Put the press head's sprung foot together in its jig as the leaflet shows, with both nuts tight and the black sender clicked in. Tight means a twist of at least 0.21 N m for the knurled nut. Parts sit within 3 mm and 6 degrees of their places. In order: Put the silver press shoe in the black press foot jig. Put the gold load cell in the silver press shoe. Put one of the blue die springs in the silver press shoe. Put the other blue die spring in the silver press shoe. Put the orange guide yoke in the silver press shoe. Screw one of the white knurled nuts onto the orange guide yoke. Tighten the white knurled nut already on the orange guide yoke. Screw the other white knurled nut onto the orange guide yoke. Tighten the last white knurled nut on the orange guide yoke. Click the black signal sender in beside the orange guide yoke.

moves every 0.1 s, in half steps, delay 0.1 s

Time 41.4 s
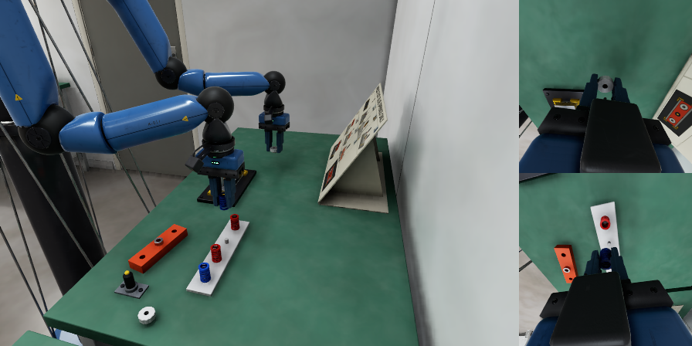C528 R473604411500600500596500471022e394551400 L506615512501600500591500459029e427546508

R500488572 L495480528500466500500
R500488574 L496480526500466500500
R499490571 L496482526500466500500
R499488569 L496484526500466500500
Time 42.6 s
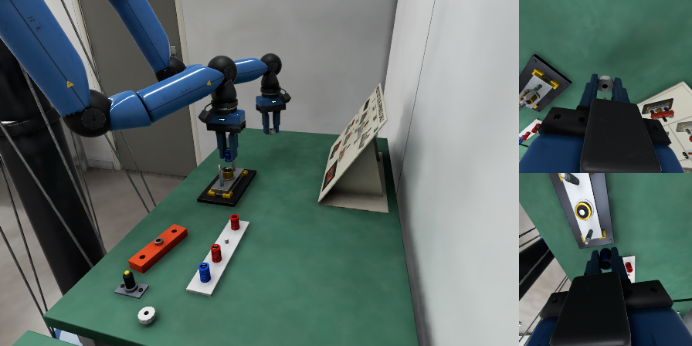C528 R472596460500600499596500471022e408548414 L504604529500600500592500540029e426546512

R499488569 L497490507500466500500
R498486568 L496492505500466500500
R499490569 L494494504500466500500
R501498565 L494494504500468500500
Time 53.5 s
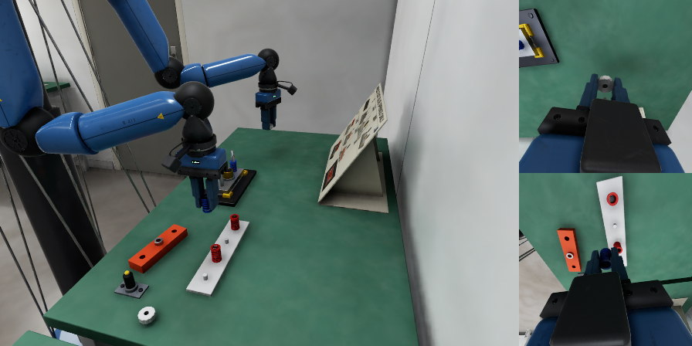C528 R464600403500600499596500471021e385552398 L502600532500600500555500583029e425546513

R502484579
R504482578
R505486576
R505492576
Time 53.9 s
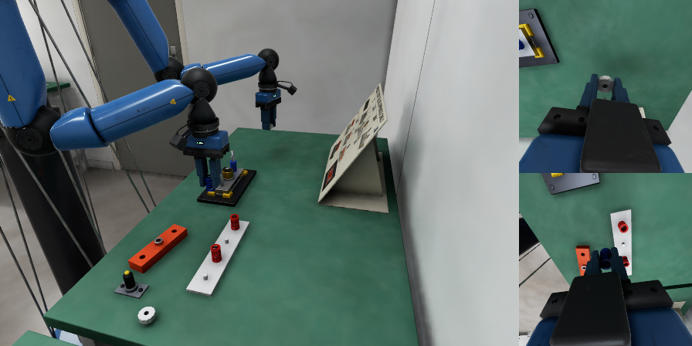C528 R464597421500600499596500471021e389552399 L502600532500600500555500583029e425546513

R501492576
R500488578
R498486577
R498488577
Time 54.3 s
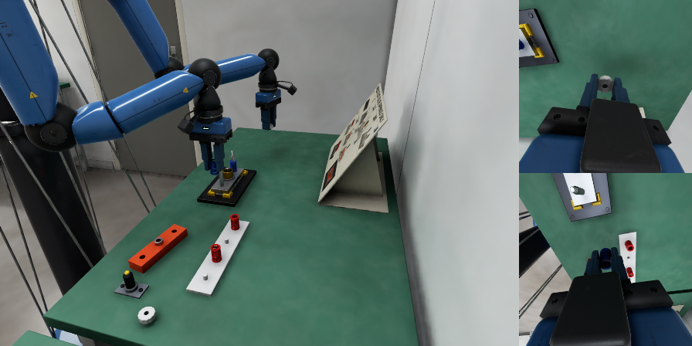C528 R465594440500600500596500471021e396551403 L502600532500600500555500583029e425546513

R498490577
R497494575
R498510566
R498526556
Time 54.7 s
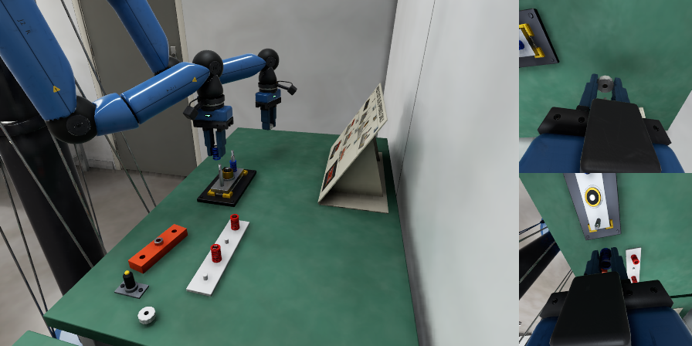C528 R464592455500600500596500471021e402550410 L502600532500600500555500583029e425546513

R499532534
R500530515
R498518504
hold
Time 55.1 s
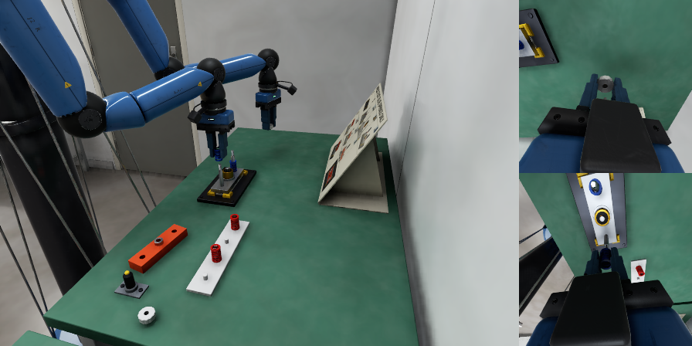C528 R464599466500600500596500471021e404549413 L502600532500600500555500583029e425546513

hold
hold
R503500499
R503502497
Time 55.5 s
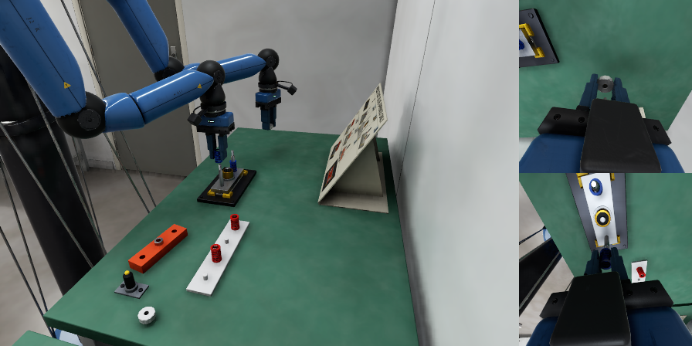C528 R464599466500600500596500471021e404549413 L502600532500600500555500583029e425546513

R503504497
R501510498
R501516498
R501522498
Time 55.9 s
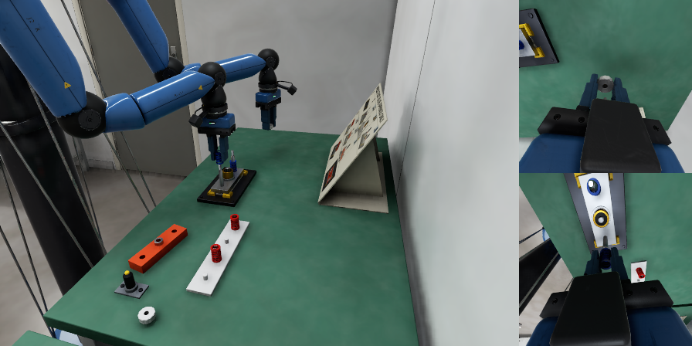C528 R464601465500600500596500472021e404549413 L502600532500600500555500583029e425546513

R501524498
R499526497
R500530500
R501532503
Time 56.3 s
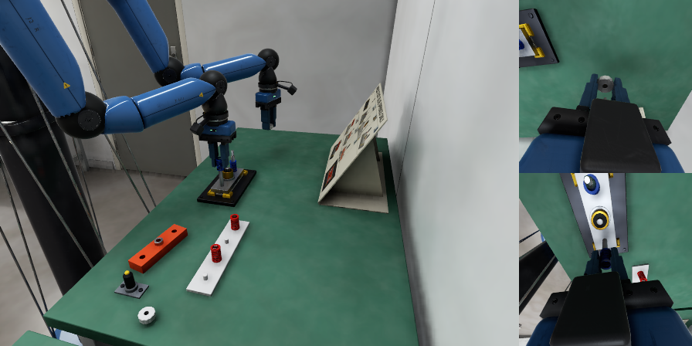C528 R465606465500600500596500472021e404549413 L502600532500600500555500583029e425546513

R501532503
R500530500
R500528500
R501524498
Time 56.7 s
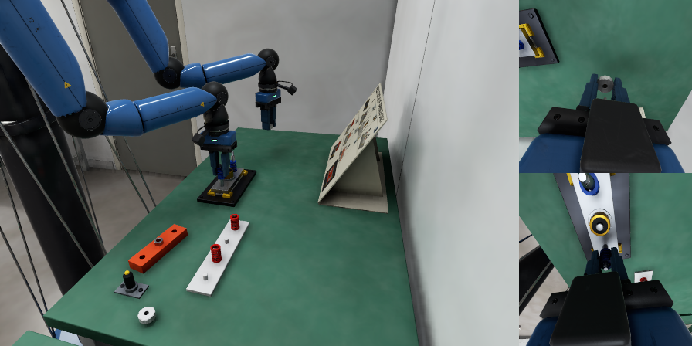C528 R465613465500600500596500472021e404549413 L502600532500600500555500583029e424546513

R499516497
R499510497
R499508497
R499506497
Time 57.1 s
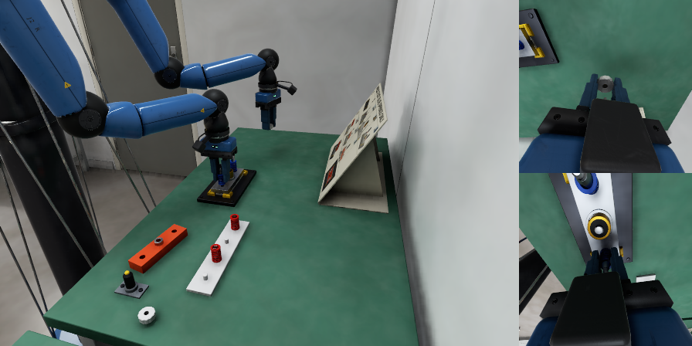C528 R465618465500600500596500472021e404549413 L502600532500600500555500583029e424546513

hold
hold
hold
R499502497
R498504499
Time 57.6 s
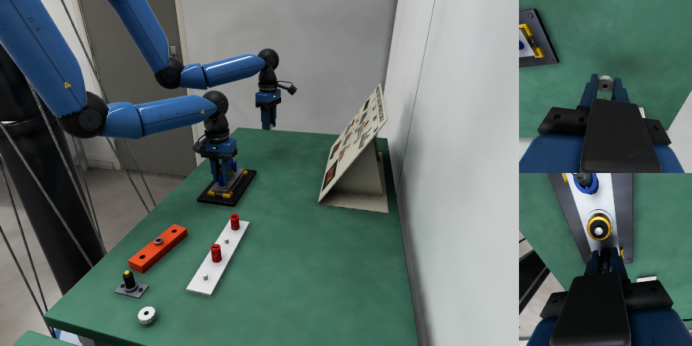C528 R465618465500600500596500472021e404549413 L502600532500600500555500583029e425546513

hold
hold
hold
R499500497500500500540
hold
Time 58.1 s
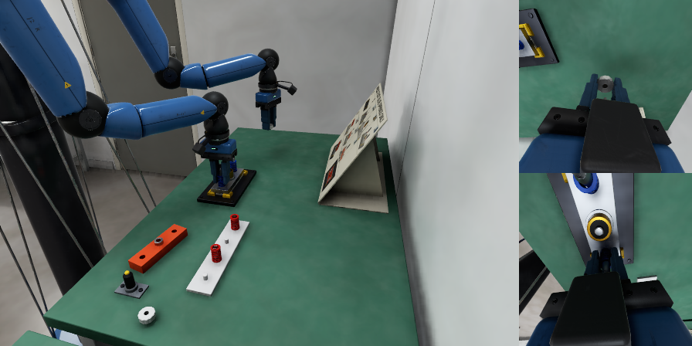C528 R464619465500600500596500471021e404549413 L502600532500600500555500583029e425546513

hold
hold
hold
hold
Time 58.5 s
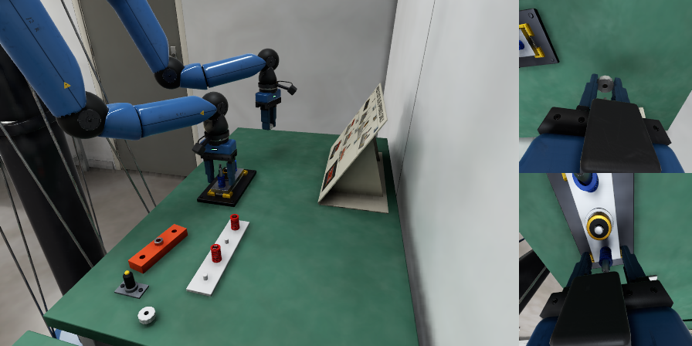C528 R464619465500600500596500471062e404549413 L502600531500600500556500583029e425546513

hold
hold
R499490502
R499472502
R499448502
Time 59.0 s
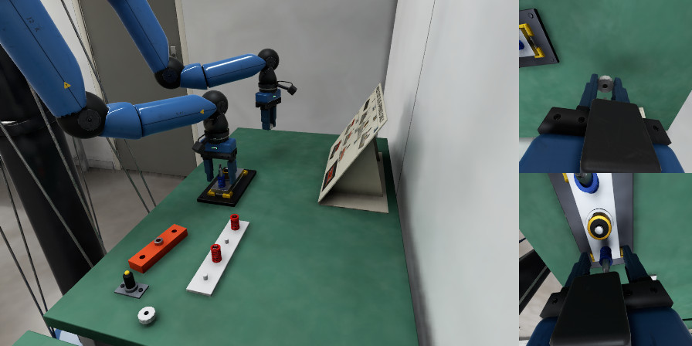C528 R464618465500600500596500471061e404549413 L502600532500600500555500583029e425546513

R501422503
R496416490
R487426469499504502500
R475452446499506502500
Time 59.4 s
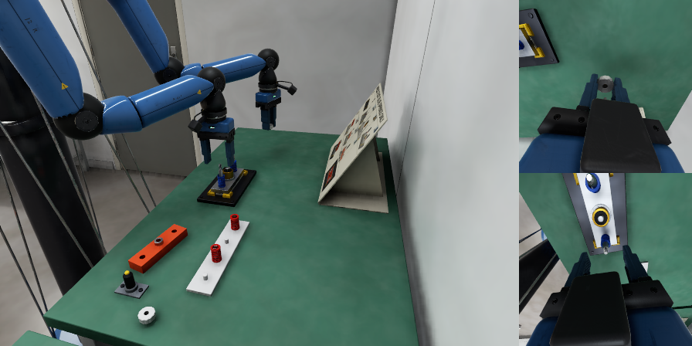C528 R464601463500600500596500471061e403549412 L502601532500600500555500583029e425546513

R463482428500508500500
R458502418500510500500
R459506416497510501500
R460506418497508501500
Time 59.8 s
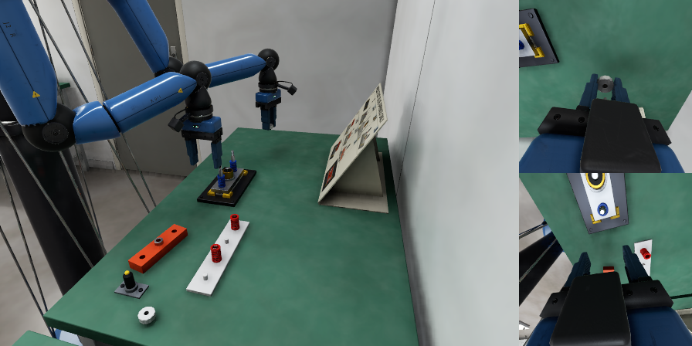C528 R456597447500600501594500465061e393551403 L502600532500600500555500583029e425546513

R458504420500508500500
R453504420500510500500
R453504420498510499500
R456504419498508499500
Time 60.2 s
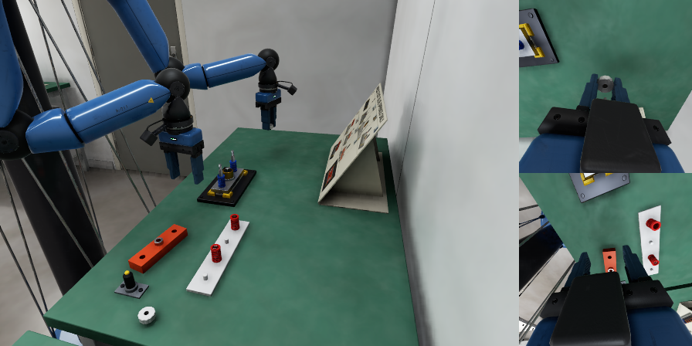C528 R448598432500600501591501459061e378551394 L502600532500600500555500583029e425546513

R459506416499508502500
R460518418499508502500
R462534426498506499500
R467546439498504499500
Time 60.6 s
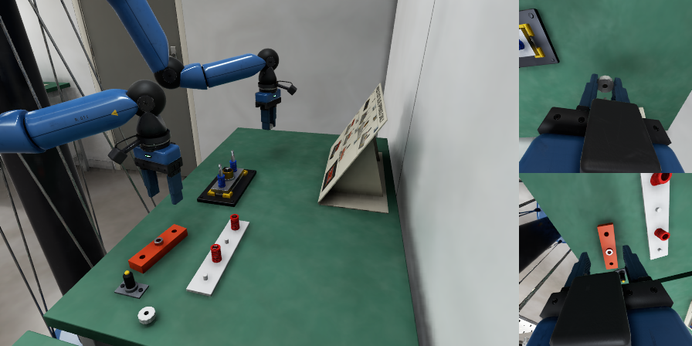C528 R438600413499600501588501453061e362548391 L502600531500600500555500583029e425546513

R475554455
R488554471
R497544486
R500528494
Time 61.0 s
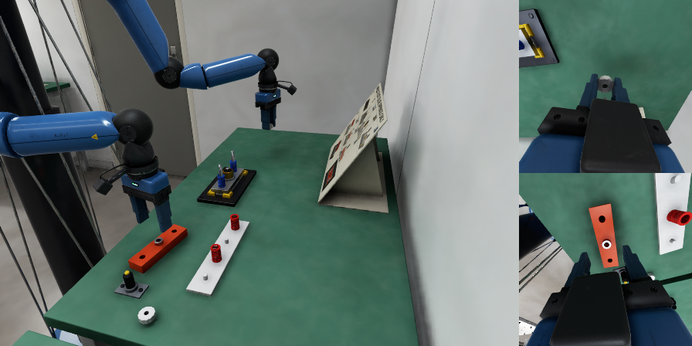C528 R433613402500600501588501452061e354545396 L502600532500600500555500583029e425546513

R501512498
hold
hold
R499508502
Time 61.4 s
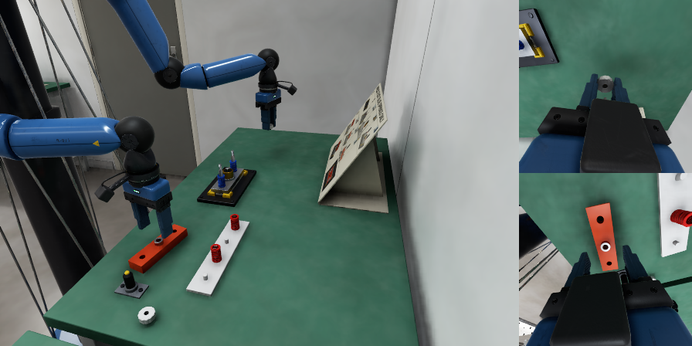C528 R433615402500600500588500452061e354545396 L502600532500600500555500583029e425546513

R499520502
R501530503
R501538503
R504542502
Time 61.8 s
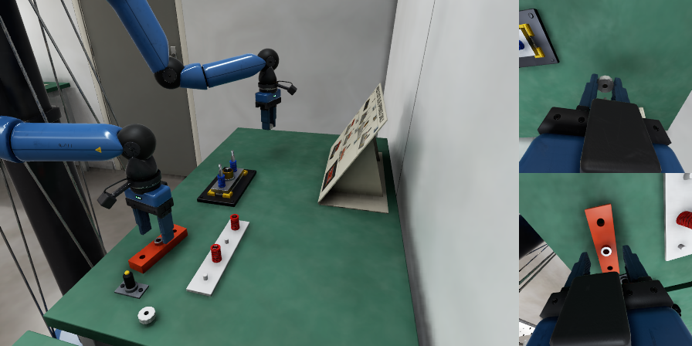C528 R433620402500600500588500452061e355546396 L502600532500600500555500583029e425546513

R504540500
R502530501
R498518499
hold
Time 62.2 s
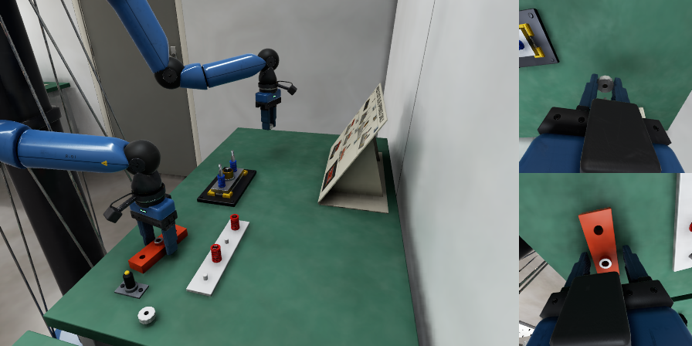C528 R434628403500600500588500452061e357547396 L502600532500600500555500583029e425546513

R500500500
hold
hold
R500500500498500499460
R500500500498500499460
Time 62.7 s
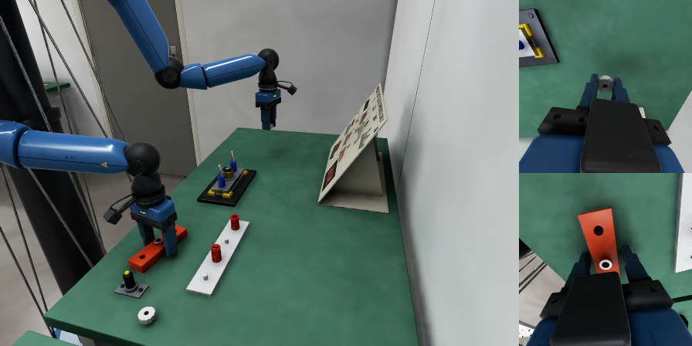C528 R434629402500600500588500452061e357547396 L502600532500600500555500583029e425546513

R500500500500500500460
hold
R500500500500500500460
R500500500500500500460
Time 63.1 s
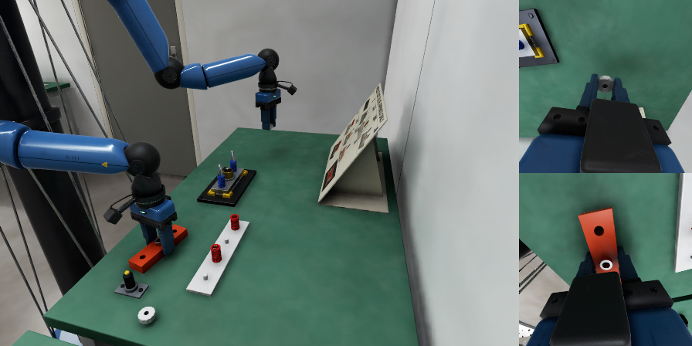C528 R433629402500600500588500452042e357547396 L502600532500600500555500583029e425546513

R500500500500500500490
R500500500500500500490
R500500500500500500490
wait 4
R499484502
R499464502
R502440501
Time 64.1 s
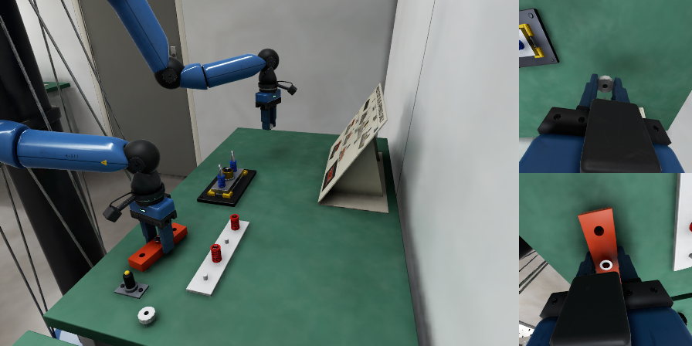C528 R433627403500600500588500452042e357547395 L502600532500600500555500583029e425546513

R503422499
R502418501
R504424506
R512436522500498500500
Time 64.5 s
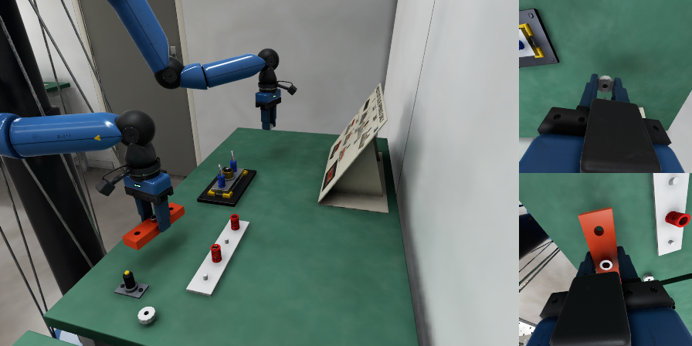C528 R434610403500600500588500452042e355546395 L502600532500600500555500583029e425546513

R520448541500496500500
R528464557500494500500
R531480567502494501500
R531488571502494501500
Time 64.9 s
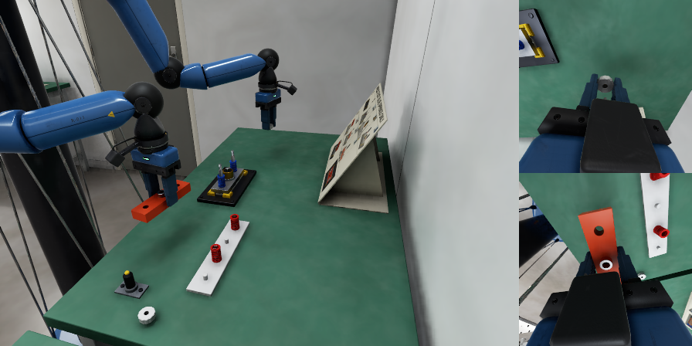C528 R438601411500600499589499454042e360547391 L502600531500600500555500583029e425546513

R531488571500494500500
R530490573500494500500
R530492573502494501500
R533492572502492501500
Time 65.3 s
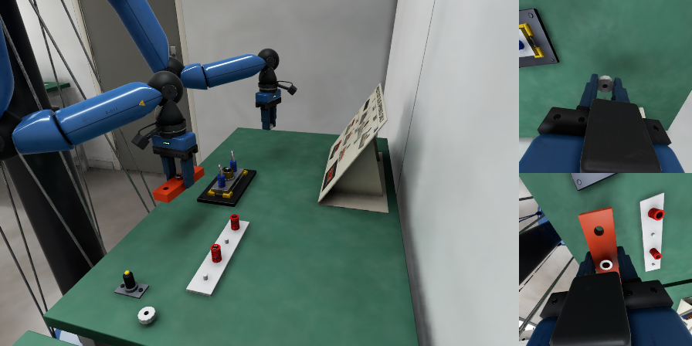C528 R445599429500600499591500459042e374550392 L502600532500600500555500583029e425546513

R535492571
R535492571500494500500
R535490573501492498500
R533486572503494499500
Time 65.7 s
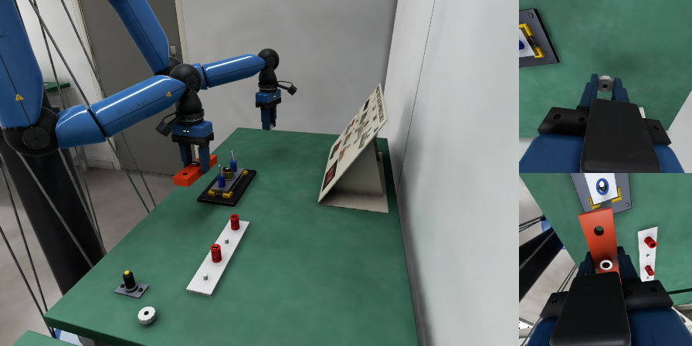C528 R453597445500600499593500464042e387552399 L502600532500600500555500583029e424546513

R531486571502494501500
R531490571500494500500
R534494570500494500500
R533496572501494498500
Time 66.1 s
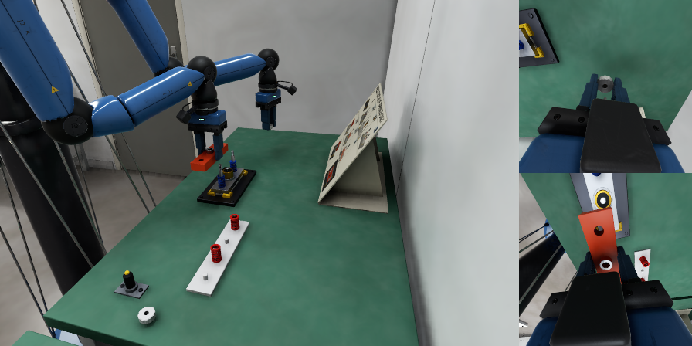C528 R460596461500600499595500468042e399550409 L502600532500600500555500583029e424546513

R531498571501494498500
R525510560
R518522546502498501500
R510528524
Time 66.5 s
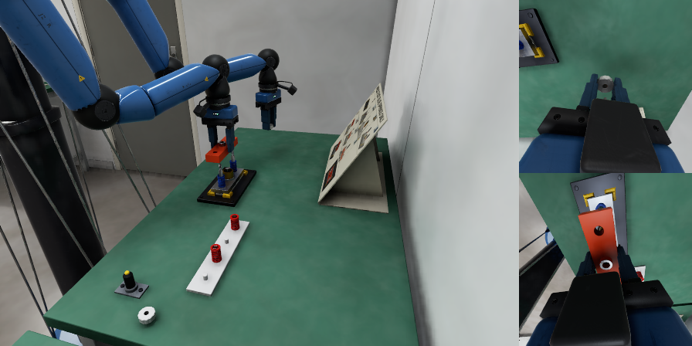C528 R467598476500600499596500472042e409546420 L502601532500600500555500583029e425546513

R504526506
R500514500
hold
hold
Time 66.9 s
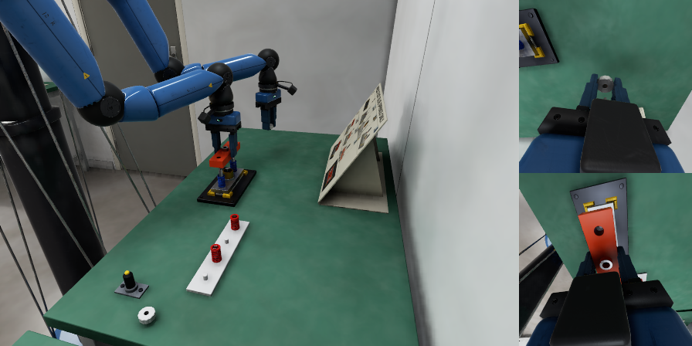C528 R468603478500600500596500472042e411545422 L502600532500600500555500583029e425546513

hold
R503498499
R504498500500502500500
R503500499
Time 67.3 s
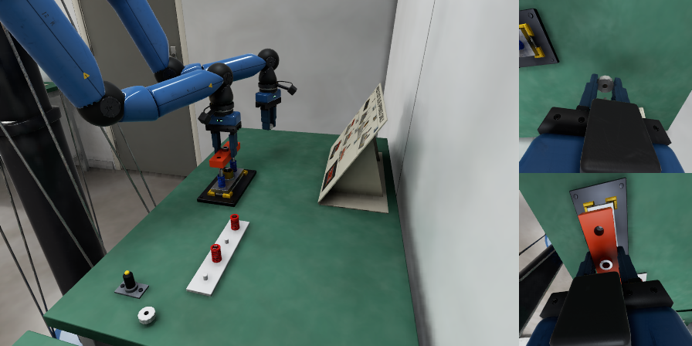C528 R468603478500600500596500472042e411545422 L502601532500600500555500583029e425546513

R500502500
R500506500
R500508500
R500508500
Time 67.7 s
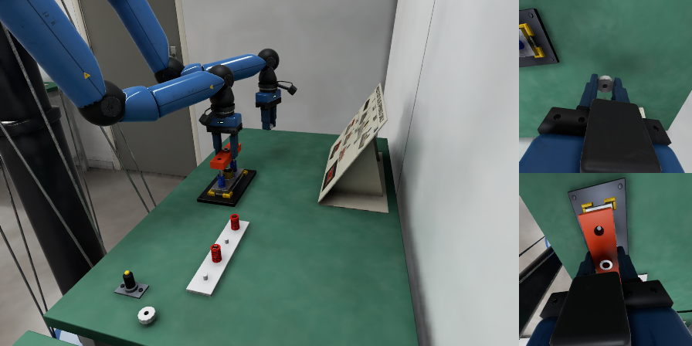C528 R468604478500600500596500471042e411545422 L502600532500600500555500583029e425546513

R498506499
hold
hold
hold
R500500500
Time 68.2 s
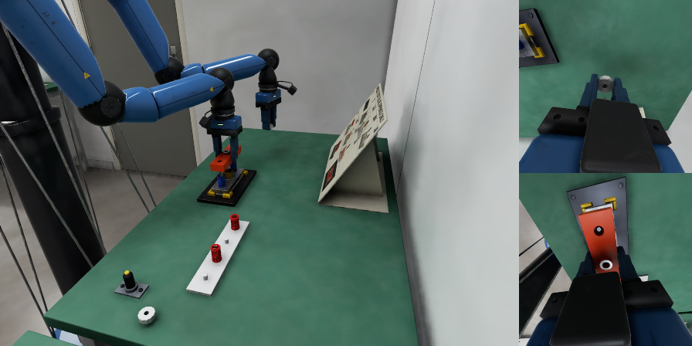C528 R468606478500600500596500471042e411545422 L502601532500600500555500583029e425546513

R500502500
R500506500
R500508500
R500508500
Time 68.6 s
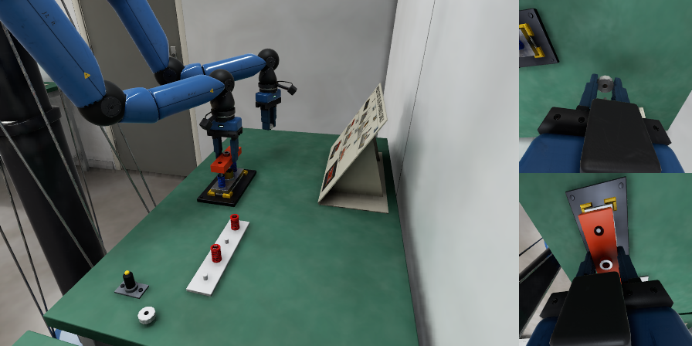C528 R468607478500600500596500471042e411545422 L502600532500600500555500583029e425546513

R500508500
R500510500
R500510500
R500506500
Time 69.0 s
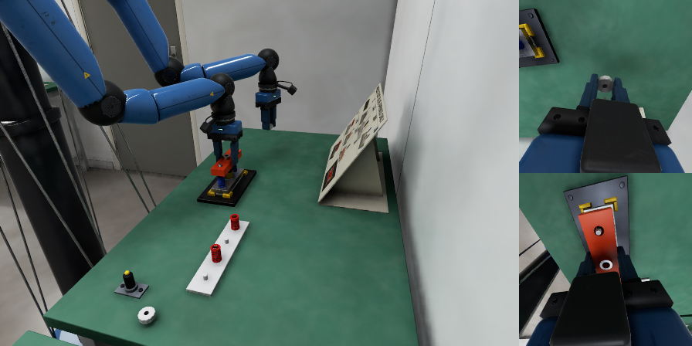C528 R468610478500600500596500471042e411545422 L502600532500600500555500583029e425546513

R499504502
R497502501
R497500501
hold
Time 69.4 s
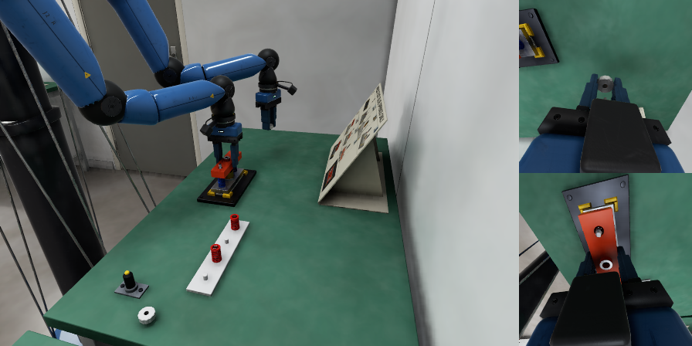C528 R468611478500600500596500471042e411545422 L502600532500600500556500583029e425546513

hold
R500498500
hold
R500500500500500500516
R498500499
R498500499
hold
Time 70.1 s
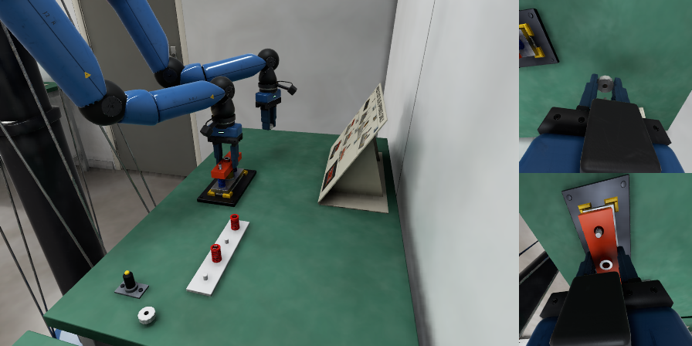C528 R468612478500600500596500471042e411545422 L502600532500600500555500583029e425546513

R497486501
R498468504
R497444501
R495420496
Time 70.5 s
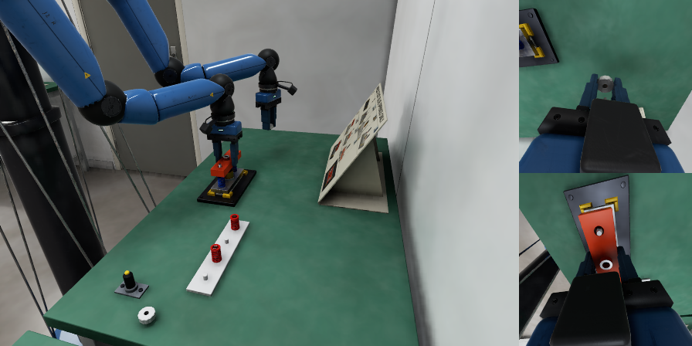C528 R468609478500600500596500471048e411545422 L502601532500600500555500583029e425546513

R492426477500498500500
R486452444500496500500
R484478420499494502500
R485494407499494502500
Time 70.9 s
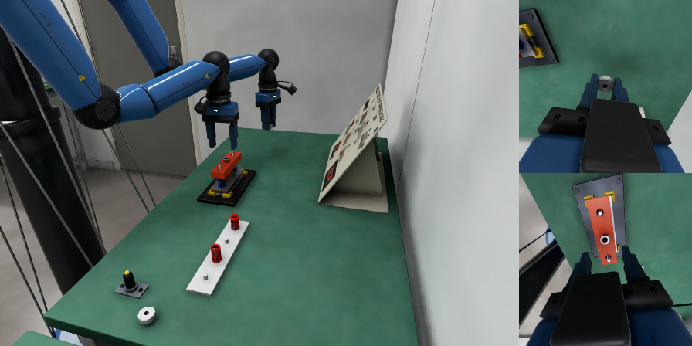C528 R467595475500600500596500472058e408547418 L502601532500600500555500583029e425546513

R484504404498494499500
R480510407498492499500
R478510408497492501500
R478508408499492502500
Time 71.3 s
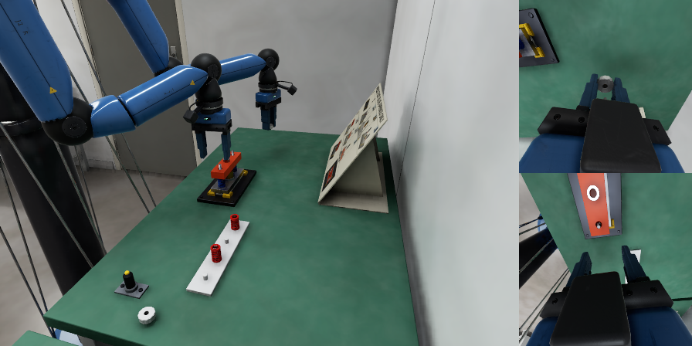C528 R463594452500600500598500478058e398551407 L502600531500600500555500583029e425546513

R478508408500494500500
R478510408498494499500
R478510406498492499500 L494498493
R482508408498492499500 L487496484
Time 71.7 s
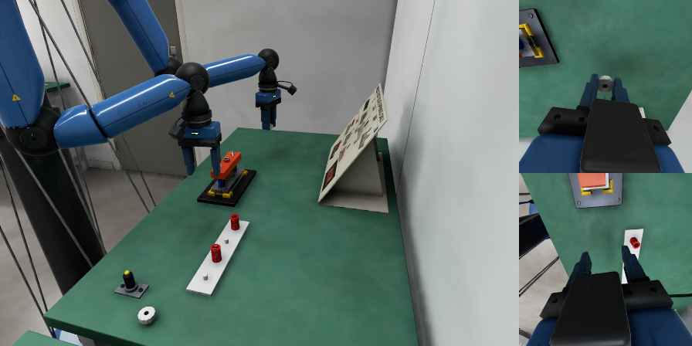C528 R458596434500600501598500483058e386552398 L502600532500600500555500583029e425546513

R481506410498494499500 L476494468
R478504408498494499500 L466492456
R476504408498492499500 L461492449
R476506408497492501500 L461490447
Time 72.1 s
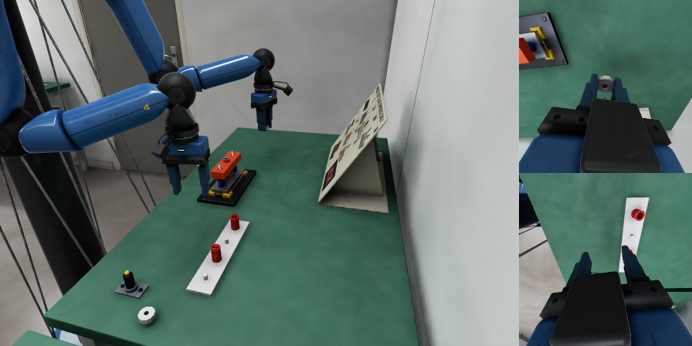C528 R453597411500600500599500489058e375551396 L498599525500600500555499583029e419548510

R476506406497494501500 L466490447
R476506406498494499500 L467488449
R478506408498492499500 L466488451
R480506412498492499500 L464490450
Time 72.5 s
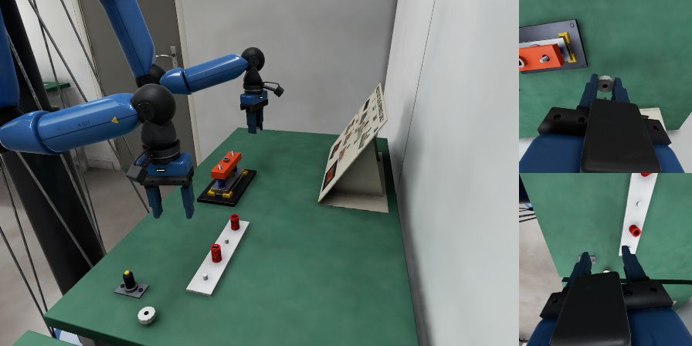C528 R448599390500600500600500494058e369550401 L489597513500600501556499583029e410550507

R481506410497494501500 L462492450
R482506408497494501500 L461490449
R485516411498494499500 L459490448
R488532419500496500500 L457494447
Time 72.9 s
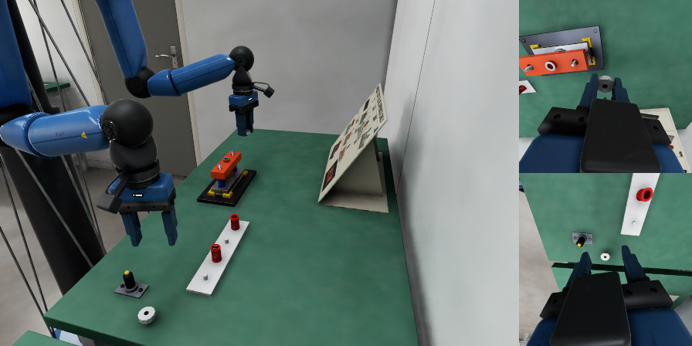C528 R444600371500600500600500500058e372550406 L481595502500600501555499583029e403551506

R491546433499498502500 L463506454
R493556454 L472524464
R496554472 L481532477
R498544490 L490528492
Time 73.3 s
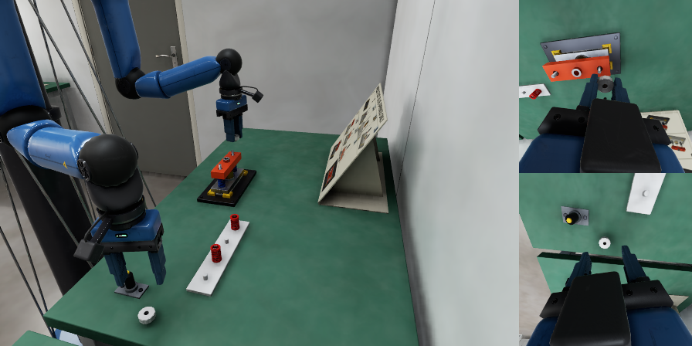C528 R441608357500600501600500502058e378551405 L474595493500600501555499583029e396552506

R501528498 L497520501
R500512500498500499500
R500502500 L500500500
hold
